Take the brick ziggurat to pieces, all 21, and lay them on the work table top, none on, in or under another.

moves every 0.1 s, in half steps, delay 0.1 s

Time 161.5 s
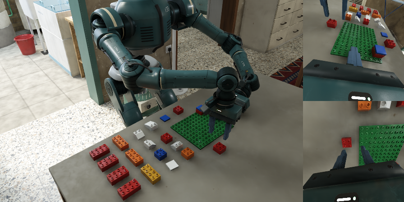C534 R551643409498600497422501563045e480593429 L560651440429541443438501578000e597615545

R494500546502462501500
R496500547502462501500
R496502547502462501500
R494502546502462501500
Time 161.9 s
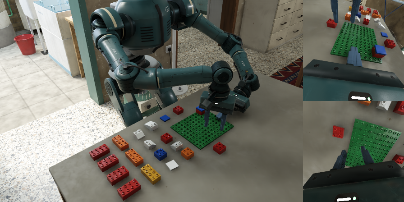C534 R550643419499600497408500538045e476595428 L560651440429541443438501578000e597615545

R494502546502462501500
R494500546502462501500
R494500546503462499500
R493500548503462499500
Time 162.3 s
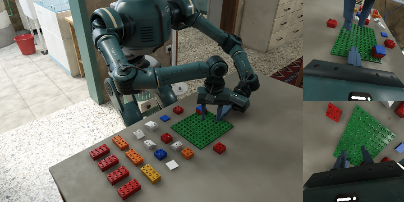C534 R548643429500600497401500510045e474596427 L560651440429541443438501578000e597615545

R495502549502462501500
R497502550502462501500
R496502547502462501500
R492502546502460501500
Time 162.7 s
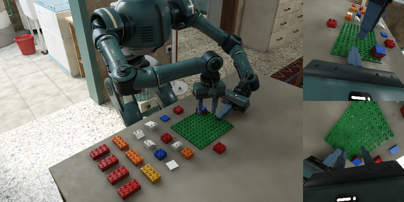C534 R547643440500600498402500482045e474597427 L560651440429541443438501578000e597615545

R493502544502462501500
R494502542502462501500
R494504538502462501500
R496506529502466501500
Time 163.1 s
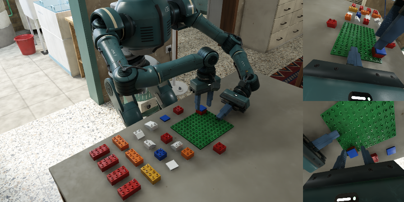C534 R545643450500600499411500454045e474597428 L560651440429541443438501578000e597615545

R499514515500478500500
R502522505500488500500
R502526501
R500524500
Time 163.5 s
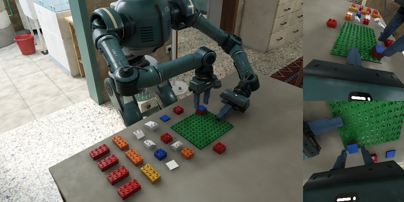C534 R544645454500600499421500439045e475598428 L560651440429541443438501578000e597615545

hold
R501506498
hold
hold
R504502497500500500492
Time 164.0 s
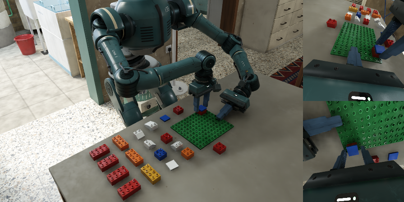C534 R544648454500600499421500439045e475599429 L560651440429541443438501578000e597615545

R506502496500500500460
R504502497500500500462
R502500496
hold
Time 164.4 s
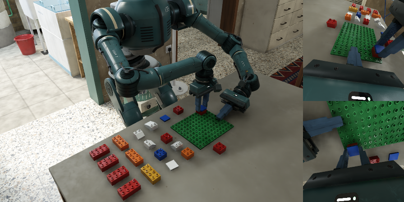C534 R545649454500600499421500439031e475599429 L560651440429541443438501578000e597615545

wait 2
R502500496502500496500
R504500497505500494500
R504498497507500490500
R502498496506500488500
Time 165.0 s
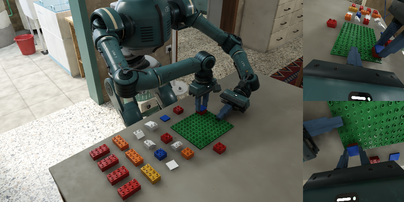C534 R545648454503600502421503439031e474600428 L560651440429541443438501578000e597615545

R502496496506500485500
R502494496504500484500
R502494496503500486500
R502492496502500487500
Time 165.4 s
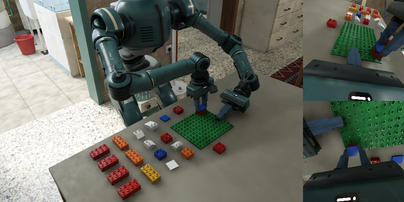C534 R545648454513599505422513439031e468601427 L560651440429541443438501578000e597615545

R501490498503500490500
R501488498504500493500
R501492498 L501522503
R501494498
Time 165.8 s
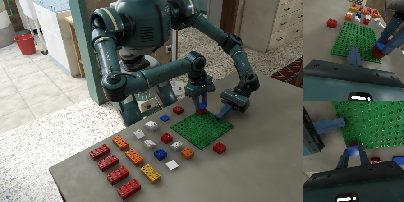C534 R545646454519598507423520439031e464602426 L560651440429541443438501578000e597615545

hold
hold
hold
R486502520496500507500
